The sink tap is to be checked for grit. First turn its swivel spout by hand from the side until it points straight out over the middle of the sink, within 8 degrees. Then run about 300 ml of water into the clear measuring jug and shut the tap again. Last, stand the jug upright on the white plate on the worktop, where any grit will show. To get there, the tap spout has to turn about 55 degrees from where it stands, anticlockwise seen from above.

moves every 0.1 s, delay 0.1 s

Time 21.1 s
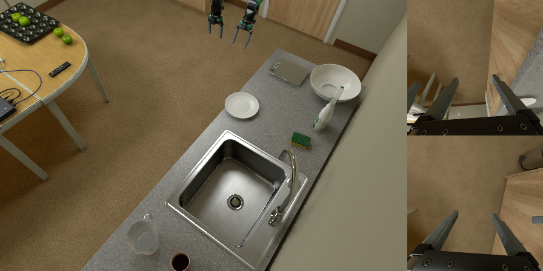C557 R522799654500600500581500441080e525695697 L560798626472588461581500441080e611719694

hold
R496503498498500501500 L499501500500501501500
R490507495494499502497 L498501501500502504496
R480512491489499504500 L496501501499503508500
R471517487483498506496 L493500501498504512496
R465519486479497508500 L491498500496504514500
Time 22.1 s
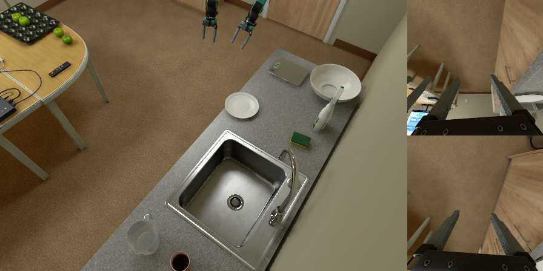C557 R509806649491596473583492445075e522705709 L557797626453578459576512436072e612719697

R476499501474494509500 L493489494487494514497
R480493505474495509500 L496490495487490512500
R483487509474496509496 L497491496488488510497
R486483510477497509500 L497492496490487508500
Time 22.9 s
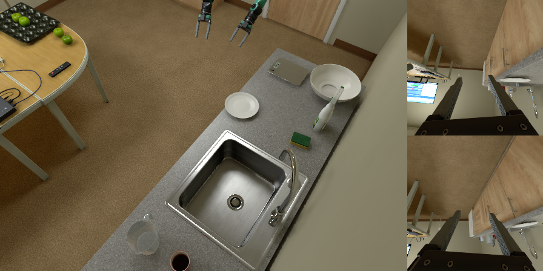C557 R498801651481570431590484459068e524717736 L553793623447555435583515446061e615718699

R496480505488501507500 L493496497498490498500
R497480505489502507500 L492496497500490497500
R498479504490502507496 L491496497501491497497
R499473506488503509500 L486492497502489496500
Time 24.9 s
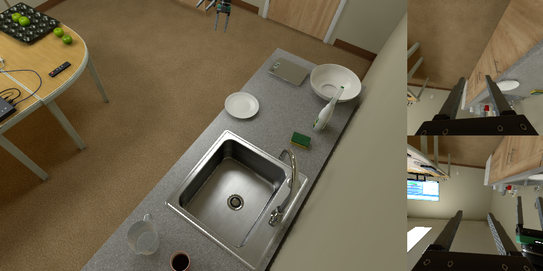C557 R499755664447510416585500447060e528717767 L527768623481582446597507477048e592716684

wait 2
B502501500
B506501501
B510502501
B515503501
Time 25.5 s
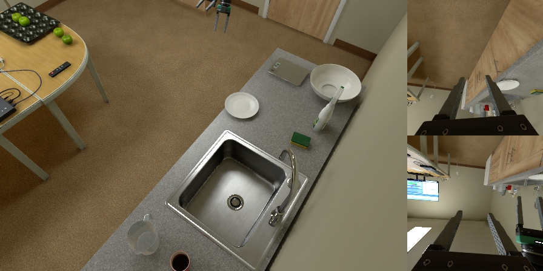C557 R498755663447510415585500447060e528717766 L527768621481582446597507477048e592716683

B519505501
B523506502
B526506503
B530507503
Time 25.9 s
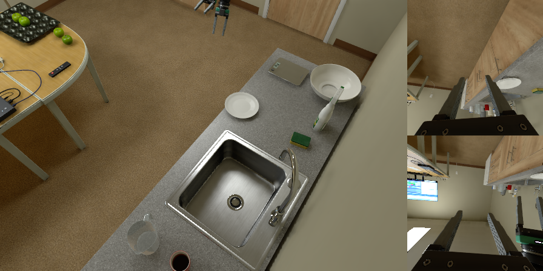C557 R495755655448510415585500448060e525717759 L524768613481582446597507477048e589716677

B534508503
B538509503
B542510503
B545511504
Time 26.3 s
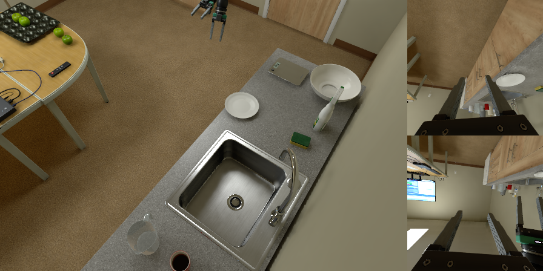C557 R490755640449509415586500448060e519717746 L519768599482582445597507478048e584716664

B549512504
B552512505
B555513505
B557514505
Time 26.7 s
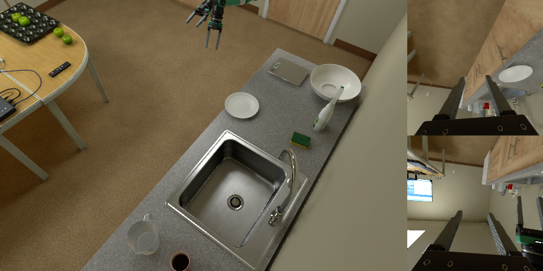C557 R483755620450509414586500449060e511717727 L513768579482582445598507479048e577716645

B560514505
B563515505
B566516506
B568517506
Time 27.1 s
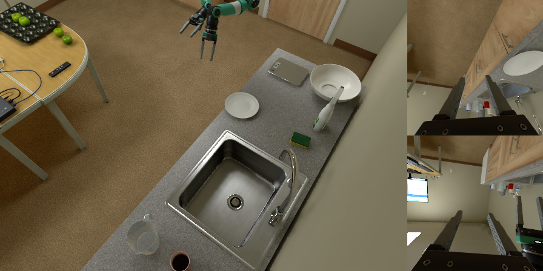C557 R474755595451509413587500451060e501717703 L505768555483582445598507481048e568716622

B569517506
B571517506
B573517507
B575518507
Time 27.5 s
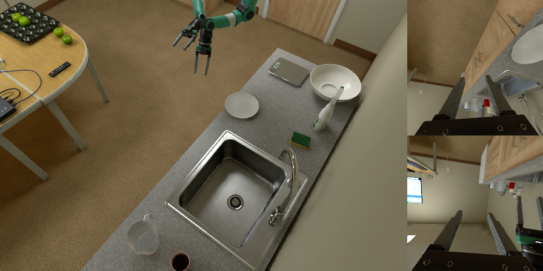C557 R466755566452509413588500452060e490717674 L497768526484582445598507483048e559716595

B576518507
B576518506
B577518506
B578519507
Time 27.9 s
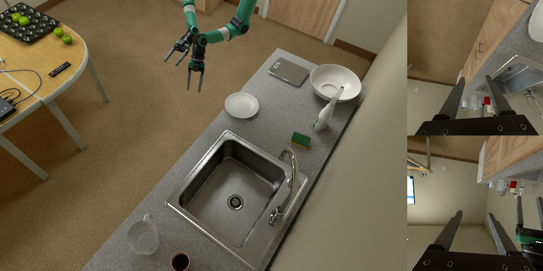C557 R456755534454509412589500454060e479717643 L488768495485582444599507484048e549716565

B578519507
B578519507
B578519507
B577519507
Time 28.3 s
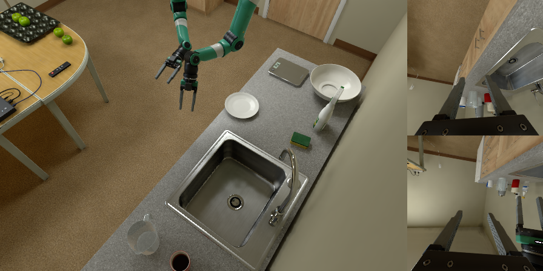C557 R447755501456509411590500456060e468717611 L480768463486582444599507486048e539716534

B577518507
B576518506
B575518506
B574518506
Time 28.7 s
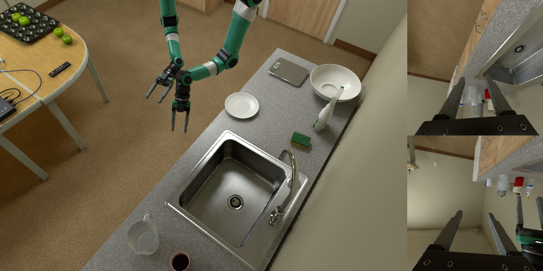C557 R439755468458509410590500457060e457717579 L472768431487582444599507488048e531716503

B572517507
B571517507
B568517506
B567516505
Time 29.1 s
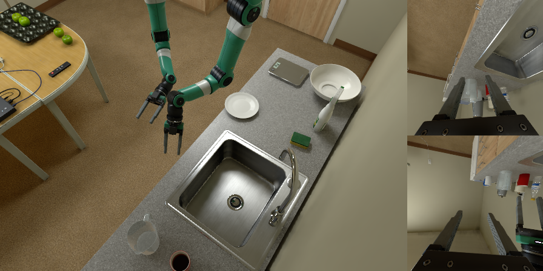C557 R432755438459509409591500459060e448717548 L466768401489582444599507490048e523716474

B564515505
B562515506
B559514506
B556514505
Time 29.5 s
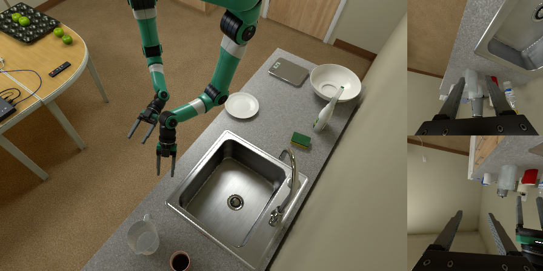C557 R426755411461509408592500461060e441717521 L461768374490582443599507492048e516716448

B553513504
B550512504
B547511504
B544510504
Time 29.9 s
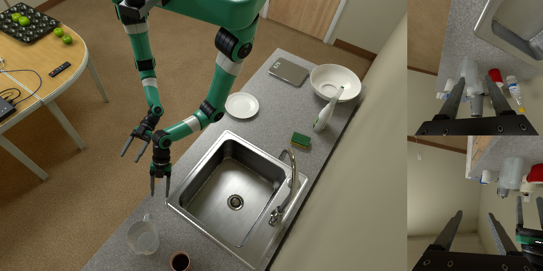C557 R422755388462509408592500462060e435717498 L457768352490582443600507493048e511716426

B540509504
B536509503
B532508503
B529507502
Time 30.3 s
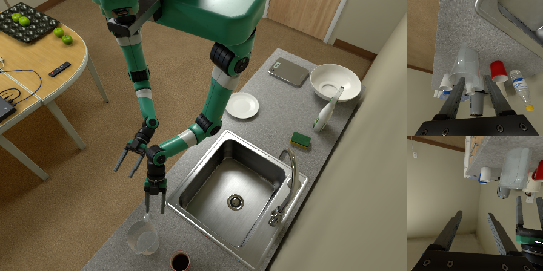C557 R419755372463509408593500463060e430717480 L454768336491582443600507494048e507716410

B525505502
B521505502
B516504502
B512503501
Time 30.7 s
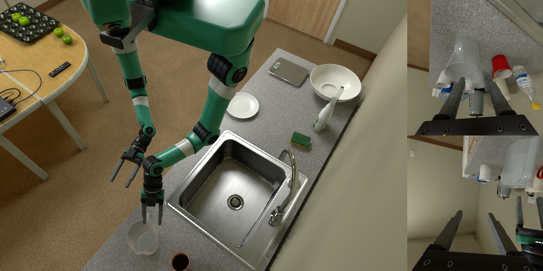C557 R417755361463509407593500463060e427717469 L452768326491582443600507495048e505716399

B507502500
hold
hold
hold
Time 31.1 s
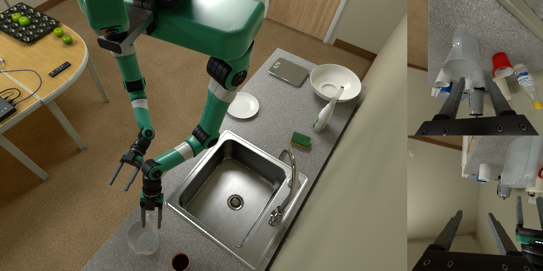C557 R416755359464509407593500463060e427717466 L452768323491582443600507495048e505716396

hold
L505507496
L509516492500499500500
L512527486
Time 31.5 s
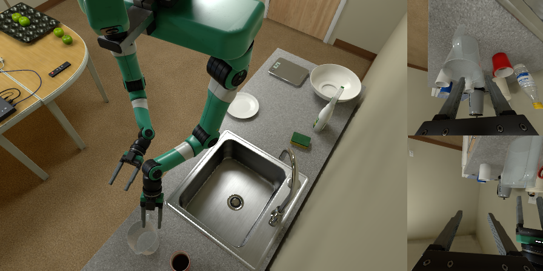C557 R416755359464509407593500463060e427717466 L452769323491582443600507495048e505716396

L511534483
L506538481500499500500
L503539482
L499535484
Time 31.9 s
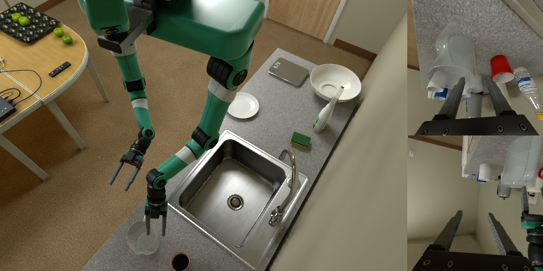C557 R416755359463510407593500463060e427717466 L455779318492582443600507496048e504715394

L499529487
L499519492
hold
hold
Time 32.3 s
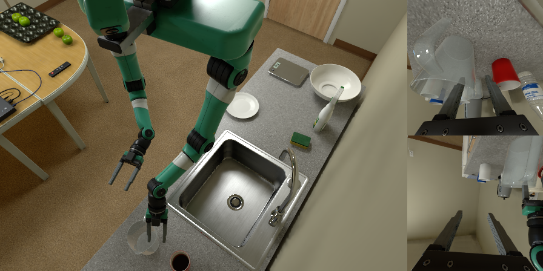C557 R416755359463509407593500463060e427717466 L455788314492582443600507496048e500713388

L500501499500500500460
L500500500500500500460
L500500500500500500460
hold
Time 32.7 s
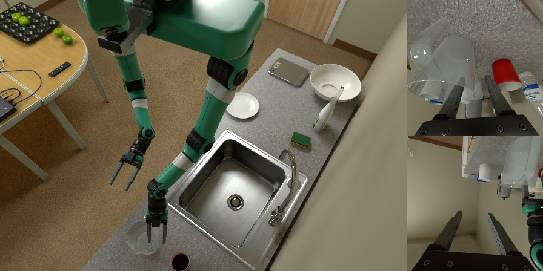C557 R416755359464509407593500463060e427717466 L455788314492582443600507496041e500713388

L500500500500500500466
hold
hold
hold
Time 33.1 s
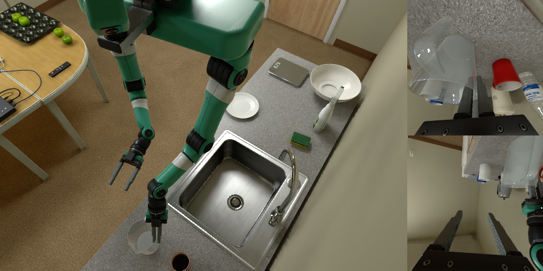C557 R416755359464509407593500463060e427717466 L455788314492582443600507496008e500713388

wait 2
L501493500
L501484502
L500474510500502500500
L499468521500504500500
L499474539500508500500
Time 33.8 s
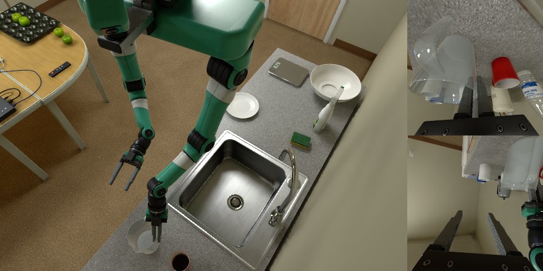C557 R416755359464509407593500463060e427717466 L455785314492582443600507496008e501714389

L499483554500511501500
L500492561500513500500
L500496560500512500500
L499498550500510500500
